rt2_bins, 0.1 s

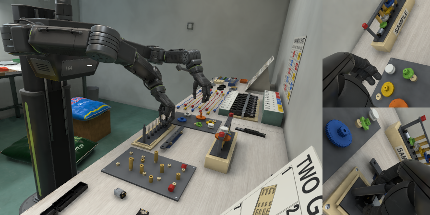R 505 78 34, -3 -31 -95, 100 0 -3, 15, tips 13 26 104, 20 52 105, 6 53 105, -8 35 50, -18 34 45. L 602 239 113, 0 0 -100, -87 50 0, 46, tips 12 -10 105, 20 -68 105, 5 -69 105, -8 -34 55, -18 -33 50. Base. Camera 829 -677 377, -39 86 -33, 90 43 6

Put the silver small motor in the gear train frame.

0 128 128 128 128 128 128 253 128 128 128 128 128 128 128 128 128 128 128 128 128 128 128 128 128 128 128 128 128 108 128 128 128 128 128 128 128 128 128 128 128 128 128 128 128 128 128 128
